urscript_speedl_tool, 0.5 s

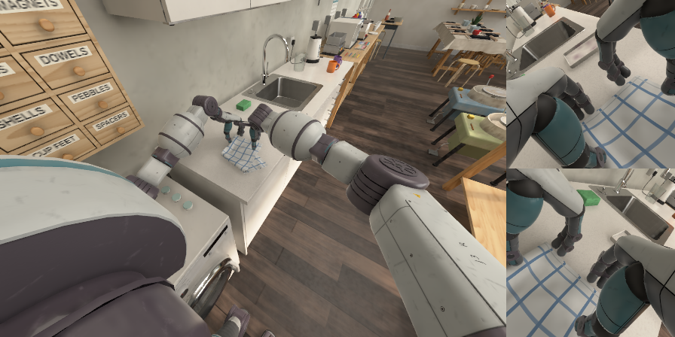R 9 578 701, -7 100 3, 12 -2 99, 60, tips 22 18 153, 30 98 154, 6 98 154. L -100 584 753, 7 100 -3, -66 2 -75, 60, tips 21 -18 153, 30 -98 155, 6 -98 154. Head 33 49. Camera 1534, 0 75 66, 100 0 0

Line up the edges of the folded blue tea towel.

speedl(in_tool([-0.002, 0.005, 0.037, -0.02, 0.00, 0.02]), a=5) # right
rq_move(126) # right
set_thumb([0.000, 0.000, 0.000]) # right
set_index([0.000, 0.000, 0.000]) # right
set_middle([0.000, 0.000, 0.000]) # right
speedl(in_tool([-0.002, 0.000, 0.037, 0.00, 0.00, 0.00]), a=5) # left
rq_move(125) # left
set_thumb([0.000, 0.000, 0.000]) # left
set_index([0.000, 0.000, 0.000]) # left
set_middle([0.000, 0.000, 0.000]) # left
set_head([0.00, 0.00])
